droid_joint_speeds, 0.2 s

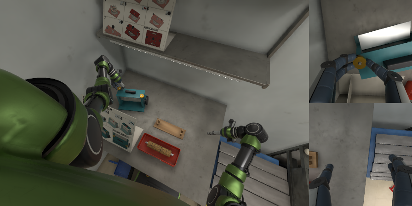R joints 12 6 97 41 -106 74, 518 -239 1003, 17 0 -98, 17 -98 3, 126, tips 0 -75 146, 12 74 147, -12 74 147. L joints 41 45 39 31 -110 52, 558 563 1020, 1 0 -100, -2 -100 0, 21, tips 0 20 145, 12 -18 146, -12 -19 146. Torso joints 816. Base. Head 26 57. Camera 98 31 1808, 48 24 -84, 44 -90 0

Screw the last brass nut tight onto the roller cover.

[0.00, 0.00, 0.00, 0.00, 0.00, 0.00, 0.00, 0.000, 0.000, 0.000, 0.000, 0.000, 0.000, 0.000, 0.000, 0.000, -0.04, 0.18, -0.34, -0.23, -0.06, -0.43, 0.95, 0.000, 0.000, 0.000, 0.000, 0.000, 0.000, 0.000, 0.000, 0.000, 0.000, 0.000, 0.000, 0.00, 0.00, 0.00]
